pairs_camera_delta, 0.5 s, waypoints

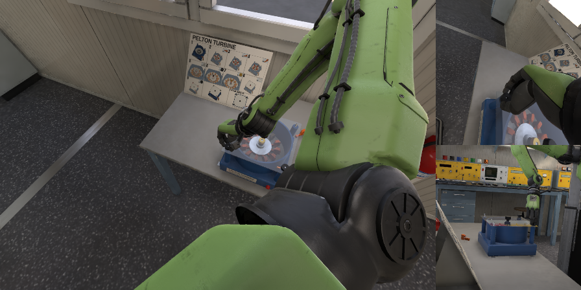R 39 1 679, 5 60 80, -64 -59 49, 18, tips 17 29 124, 24 63 126, 6 61 125, -10 40 61. Base. Head -37 57. Camera 747, 0 -54 -84

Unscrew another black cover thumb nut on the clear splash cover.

position x=+1 y=+0 z=-1 rotation rx=+2.2 ry=-13.4 rz=-13.1 grip=-16 thumb thumb_x=-1 thumb_y=+20 thumb_z=-7 index index_x=-2 index_y=-11 index_z=-4 middle middle_x=-1 middle_y=-9 middle_z=-4 ring ring_x=+0 ring_y=+1 ring_z=-4 | base forward=+0 left=+0 turn_left=+0.0
